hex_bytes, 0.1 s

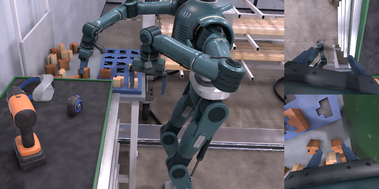R -265 719 1422, -21 98 3, -13 0 -99, 62. L 46 592 1023, 0 100 0, -96 0 29, 110. Base. Camera 825, 2 52 85, 100 -4 0

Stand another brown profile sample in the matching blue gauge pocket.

77A84683E7FD7D98186EA800800800800800800000800800800
